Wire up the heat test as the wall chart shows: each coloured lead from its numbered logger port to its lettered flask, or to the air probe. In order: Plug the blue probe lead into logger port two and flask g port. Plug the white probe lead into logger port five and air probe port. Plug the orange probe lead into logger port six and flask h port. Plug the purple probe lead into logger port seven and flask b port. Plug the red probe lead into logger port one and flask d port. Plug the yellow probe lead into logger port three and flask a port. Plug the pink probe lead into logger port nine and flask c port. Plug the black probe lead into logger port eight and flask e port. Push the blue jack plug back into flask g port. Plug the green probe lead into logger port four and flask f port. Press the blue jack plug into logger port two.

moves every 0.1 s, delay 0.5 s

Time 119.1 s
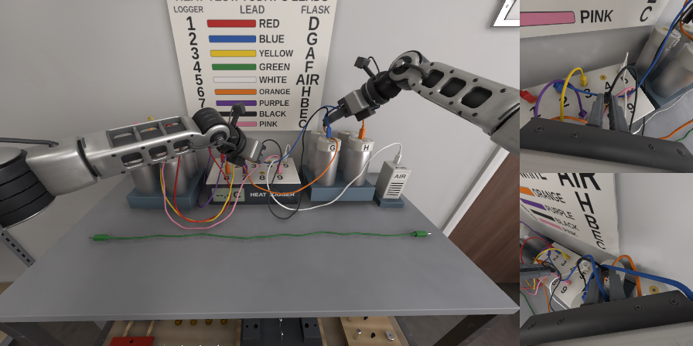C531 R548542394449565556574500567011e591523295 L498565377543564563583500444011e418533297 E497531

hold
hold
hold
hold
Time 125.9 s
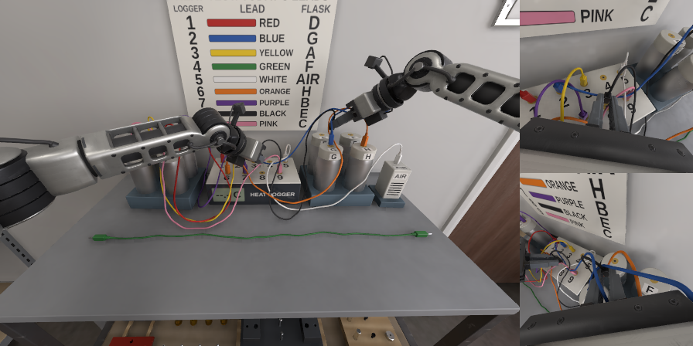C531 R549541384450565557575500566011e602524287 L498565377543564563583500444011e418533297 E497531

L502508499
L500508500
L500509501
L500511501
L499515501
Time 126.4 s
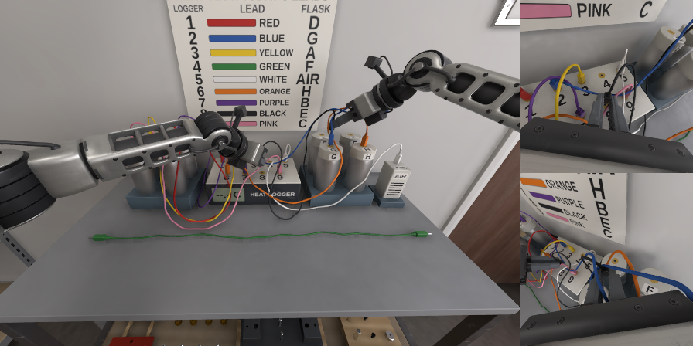C531 R549541384450565557575500566011e602524287 L499566376543564563583500444011e418533297 E497531

L499518501
L500520501
L500518501
L499515501
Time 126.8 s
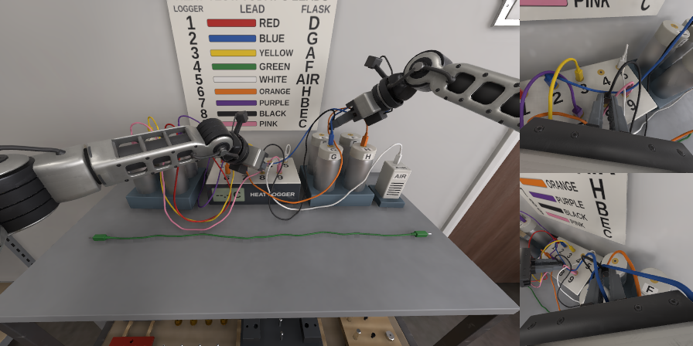C531 R549541384450565557575500566011e602524287 L499569376543564563582500443011e419535297 E497531

L499509501
L499503501
L499501501
hold
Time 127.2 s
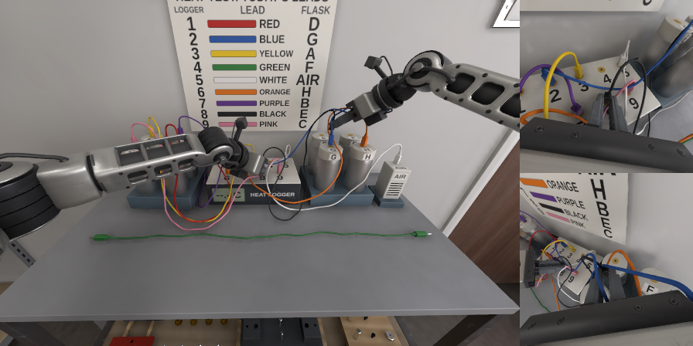C531 R549541384450565557575500566011e602524288 L500572376544562565583500444011e418537297 E497531

hold
hold
hold
hold
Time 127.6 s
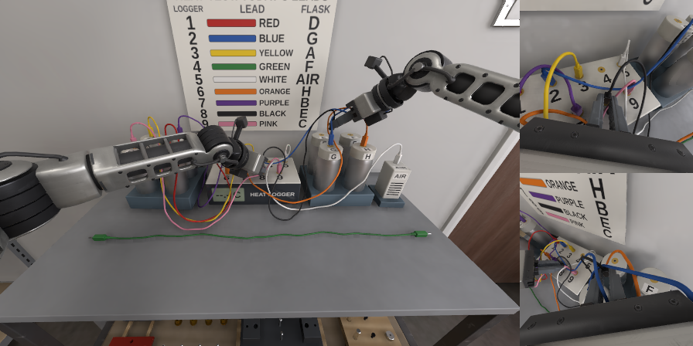C531 R549541384450565557575500566011e602524287 L499572376544563564582500443011e418537297 E497531

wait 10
R503498498
R507498493
R509498489501499500500
R508497487500498500500
R506497485500498501500
R505497483499497501500e511497488
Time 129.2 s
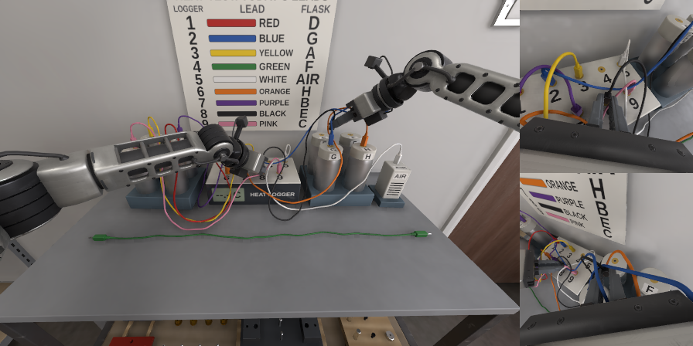C531 R549541384450565557575500566011e602524287 L499572376544564563582500443011e419537297 E497531

R504498481499496501500
R502497479498495501500
R500497478497493502500
R498495479497492502500
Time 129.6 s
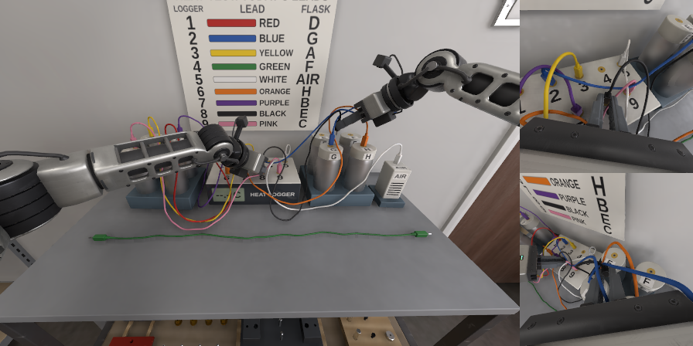C531 R552541379449565557574500567011e606524284 L500572376544564563582500443011e419537297 E497531

R496494479497491503500
R493494479496490503500
R488493480495490505500
R482491482495490507500
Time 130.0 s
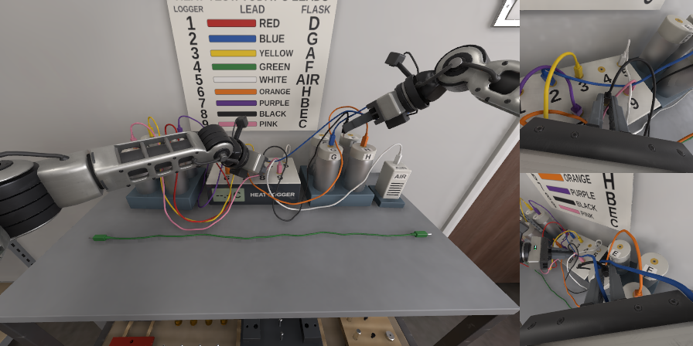C531 R554539371445564553571502571011e611524278 L500572376544564563582500443011e419537297 E497531

R478489484495490509500
R475488486495490510500
R472486488495490510500
R470486490495491510500
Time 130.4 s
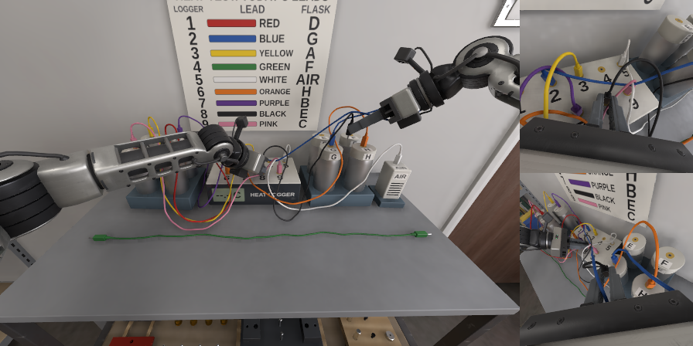C531 R552537362436565542560508579011e613525276 L499572376544564563582500443011e419537297 E497531

R470485492495492511500
R471485494495492511500
R473486496495492510500
R476487498496493509500
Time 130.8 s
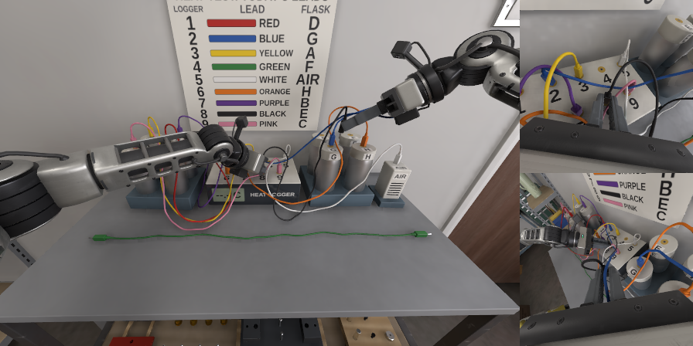C531 R545533355425560529549519585011e612526278 L499572376544564563582500443011e419537297 E497531

R480490499496495508500
R483493500497496506500
R488494501497497505500
R493496501
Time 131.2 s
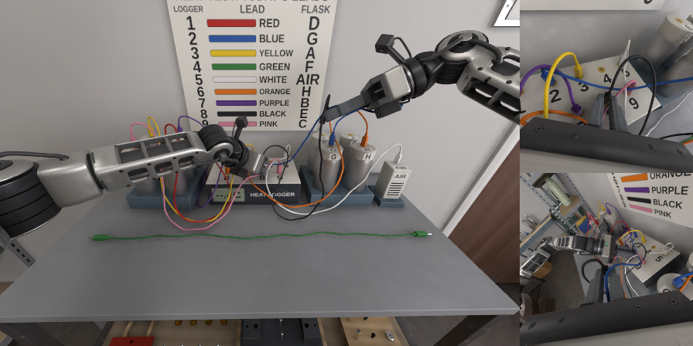C531 R530526351413547512531534589011e607527283 L499572376544564563582500443011e419537297 E497531

R497499500499500501500
hold
hold
hold
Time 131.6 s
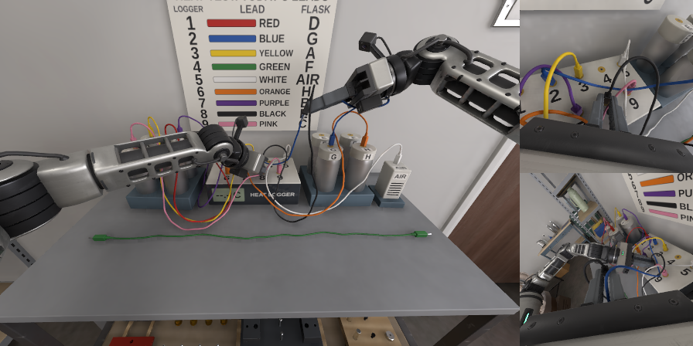C531 R521521350407537502519542589011e601528288 L499572376544564563582500443011e419537297 E497531

hold
R500498500502499500500
R501495501506499500500e501495499
R503491503510500499500
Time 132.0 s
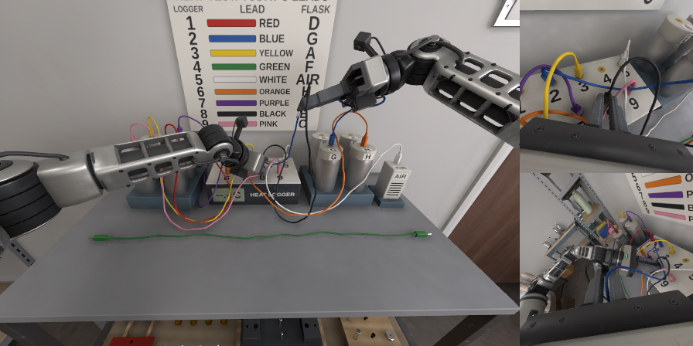C531 R520520350406535501517544588011e600528290 L499572376544564563582500443011e419537297 E497531

R505489505512501498500
R507488508513502497500
R509489512514503496500
R510492515513504496500
R512496518510506495500
R514497521509509494500
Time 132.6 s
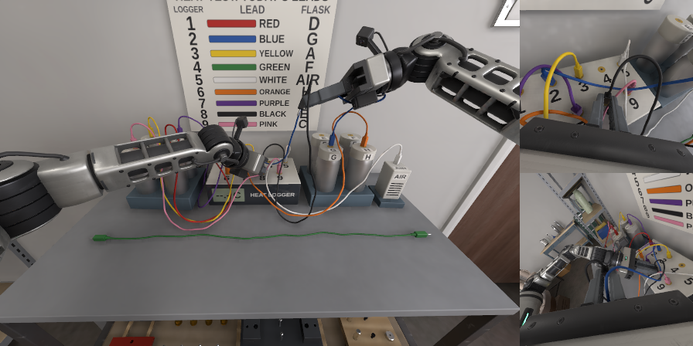C531 R520519351406535503516536592011e600527289 L499573376544564563582500443011e419537297 E497531

R515497524508511493500
R516497527505512493500
R516498529503513494500
R517500529501514494500
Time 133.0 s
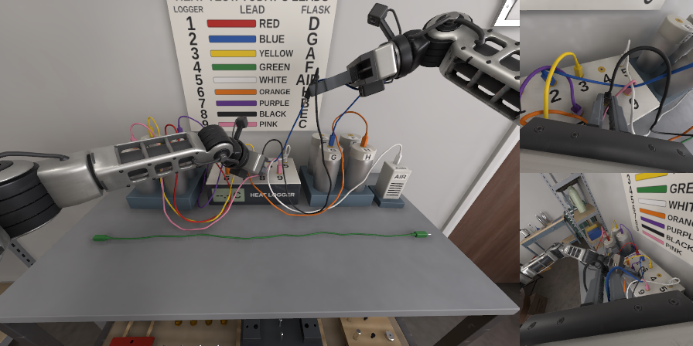C531 R524515355409539514522517596011e601524288 L499573376544564563582500443011e419537297 E497531

R517504529499515494500
R516507530498515493500
R516511530497515493500
R515514528497514494500
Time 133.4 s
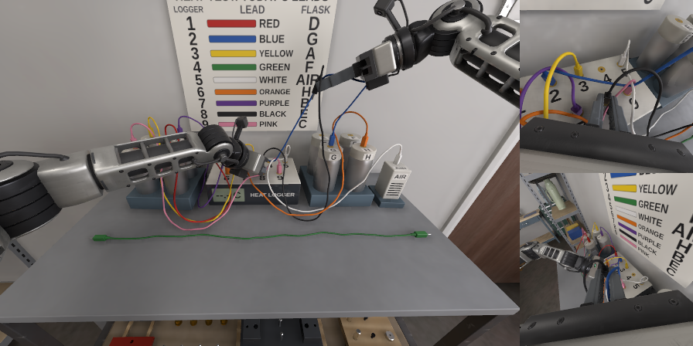C531 R529514364415544529534505594011e600521288 L499573376544564563582500443011e419537297 E497531

R514516526497513495500
R514519523498511496500
R513522520498509496500
R512524516498507497500
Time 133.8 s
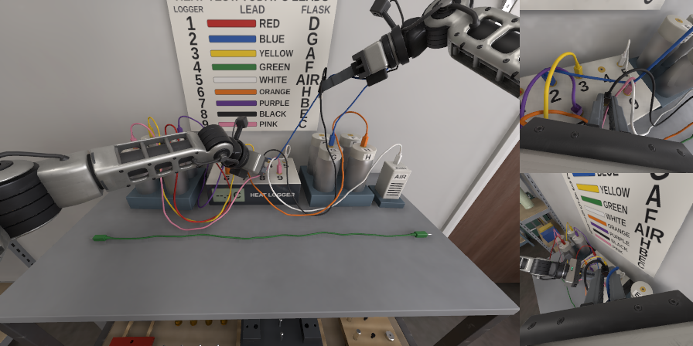C531 R536516377427552544553501585011e595517291 L500573376544564563582500443011e419537297 E497531

R510524513498505498500
R507524508499503499500
R503524504500502499500
R501521501
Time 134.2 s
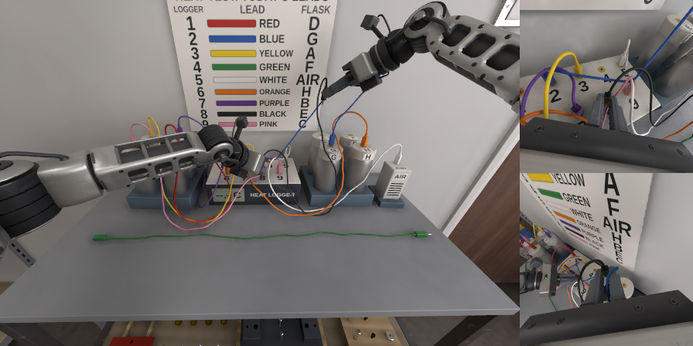C531 R542522388442561554568500573011e590515294 L500573376544564563582500443011e419537297 E497531

R500517500
R501513500
R500509501
R500504501
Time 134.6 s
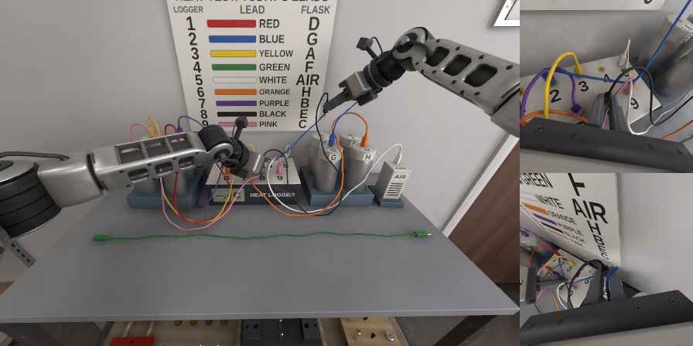C531 R547533395449564557575500566011e588519296 L499573376544564563582500443011e419537297 E497531

hold
hold
hold
hold
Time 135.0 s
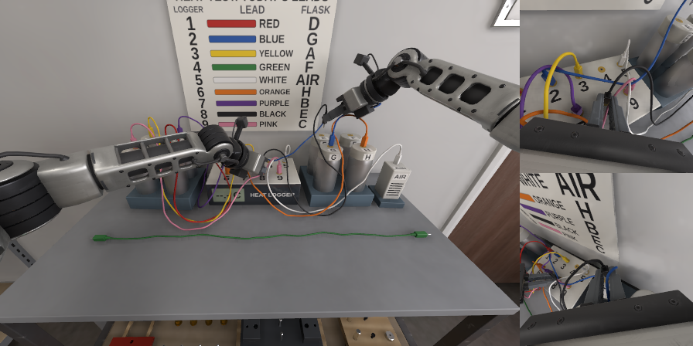C531 R547540395450564558575499566011e590522295 L499573376544564563582500443011e419537297 E497531

hold
R498504497
R496508495
R497510497e505500497
R499508499
R500507500
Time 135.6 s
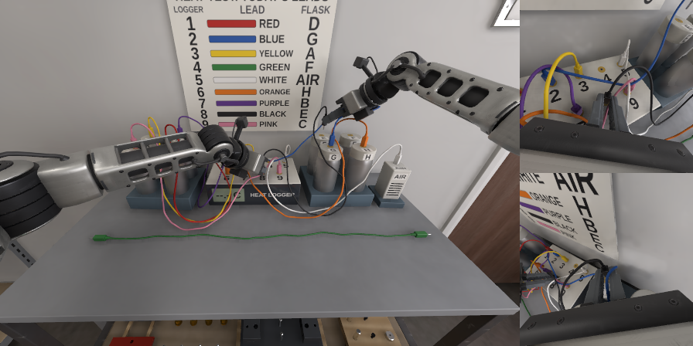C531 R547542396450564558575499566011e590523295 L499573376544564563582500443011e419537297 E497531

R500509500
R499512500
R499515500
R499518500499500500500
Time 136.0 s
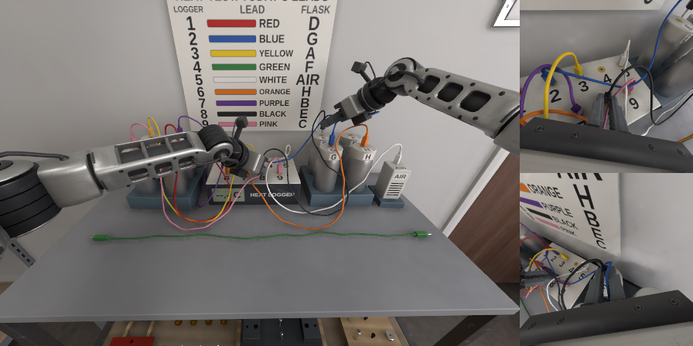C531 R546545394450565558575499566011e592523294 L499572376544564563582500443011e419537297 E497531

R500520501
R500519501
R500515501
R499509501
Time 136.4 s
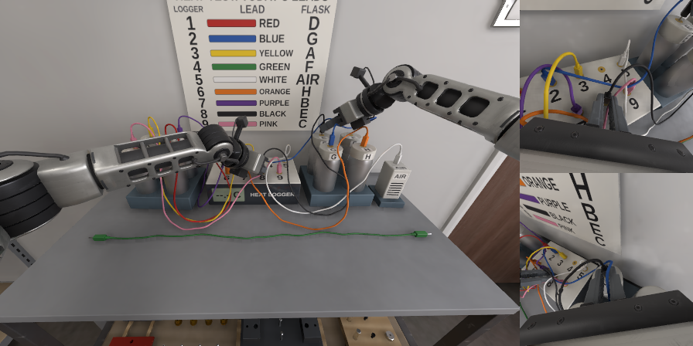C531 R546547394450564558575499566011e593524294 L499572376544564563582500443011e419537297 E497531

R499503501
R499502501
hold
hold
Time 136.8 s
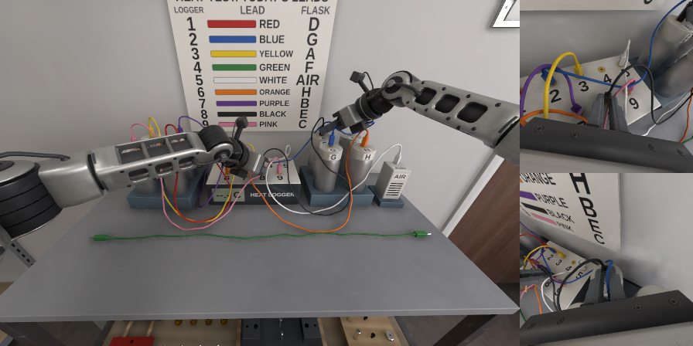C531 R546549395450563559576499565011e594525294 L500572376544564564582500443011e419537297 E497531

R500500500
hold
hold
hold
hold
